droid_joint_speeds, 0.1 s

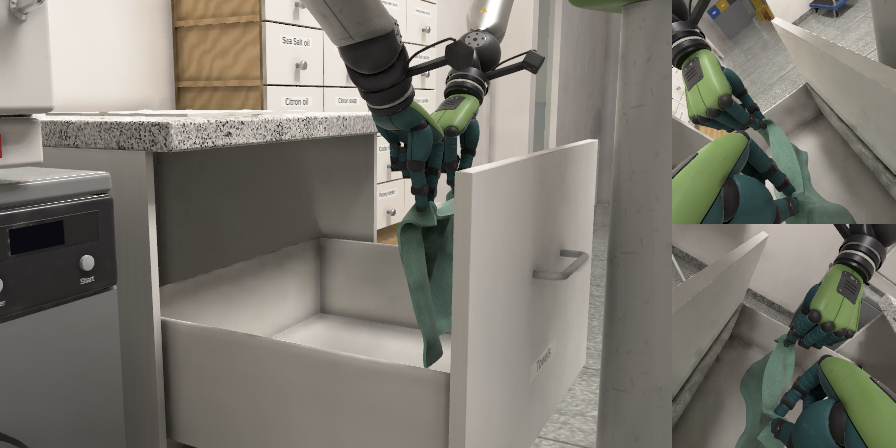R joints 95 -1 -143 107 -25 -1 112, 281 80 800, -10 -2 -99, -23 97 1, 0, tips 14 40 123, 16 55 124, 7 45 63, -10 43 56, -22 42 51. L joints -9 73 -44 133 53 -33 -16, 227 198 796, -7 -2 -100, -39 92 0, 0, tips 14 -37 125, 17 -52 126, 6 -45 63, -10 -43 56, -22 -42 51. Camera -442 842 923, 79 -59 -17, -60 -80 0

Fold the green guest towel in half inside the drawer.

[-0.37, 0.01, 0.00, -0.43, -0.06, 0.15, -0.15, 1.00, 0.000, 0.000, 0.000, 0.000, 0.000, 0.000, 0.000, 0.000, 0.000, 0.000, 0.000, 0.000, 0.000, 0.000, 0.000, 0.10, -0.25, -0.15, -0.41, 0.17, 0.08, -0.38, 1.00, 0.000, 0.000, 0.000, 0.000, 0.000, 0.000, 0.000, 0.000, 0.000, 0.000, 0.000, 0.000, 0.000, 0.000, 0.000]
